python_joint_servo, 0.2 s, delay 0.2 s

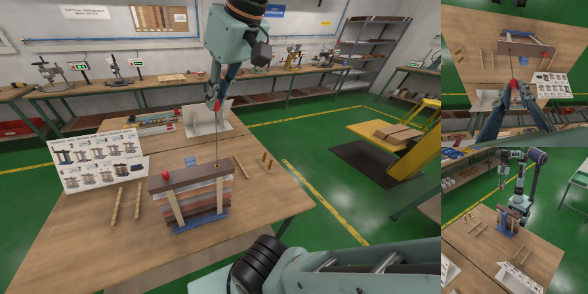R joints -23 -24 -19 96 -1 83 -18, 362 -9 569, 40 14 -91, -35 94 -1, 20. Torso joints 430. Base. Head -20 39. Camera 1 106 717, 73 -26 -63, -33 -94 0
arm.servo_j([-0.394, -0.423, -0.338, 1.667, -0.021, 1.450, -0.306])
arm.gripper.move(0.020)
torso.move(0.430)
base.move(0.000, 0.000, 0.000)
head.move(-0.341, 0.681)

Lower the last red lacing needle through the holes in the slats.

arm.servo_j([-0.370, -0.491, -0.335, 1.947, -0.040, 1.237, -0.315])
arm.gripper.move(0.012)
